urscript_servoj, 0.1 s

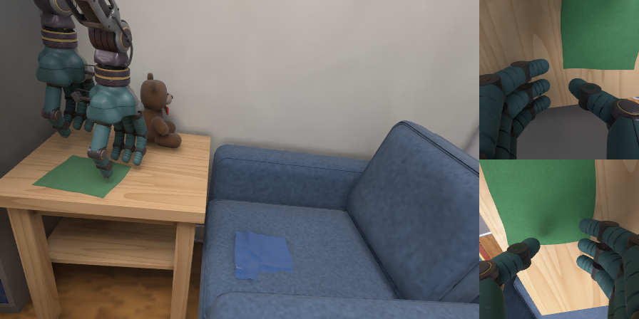R joints -72 91 -4 65 -3 43 0, 269 571 653, 1 -1 -100, 26 96 -1, 66, tips 0 -49 232, 37 45 234, 0 46 235, -37 46 235. L joints 82 27 1 126 -27 7 25, 104 674 704, 0 0 -100, -16 -99 0, 32, tips 0 32 232, 37 -29 234, 0 -29 234, -37 -29 234. Torso joints 52. Camera 517 -210 1128, 12 87 -47, 99 -5 15
servoj([-1.2618, 1.5897, -0.0721, 1.1410, -0.0594, 0.7456, -0.0038]) # right
rq_move(171) # right
set_thumb([0.000, -0.049, 0.232]) # right
set_index([0.037, 0.045, 0.234]) # right
set_middle([0.000, 0.046, 0.235]) # right
set_ring([-0.037, 0.046, 0.235]) # right
servoj([1.4250, 0.4692, 0.0100, 2.2055, -0.4640, 0.1275, 0.4412]) # left
rq_move(215) # left
set_thumb([0.000, 0.032, 0.232]) # left
set_index([0.037, -0.029, 0.234]) # left
set_middle([0.000, -0.029, 0.234]) # left
set_ring([-0.037, -0.029, 0.234]) # left
set_torso([0.052])

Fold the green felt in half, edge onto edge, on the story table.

servoj([-1.2595, 1.6065, -0.0711, 1.1400, -0.0591, 0.7175, -0.0005]) # right
servoj([1.4264, 0.4694, 0.0113, 2.2050, -0.4635, 0.1290, 0.4405]) # left
rq_move(214) # left
set_ring([-0.037, -0.028, 0.234]) # left
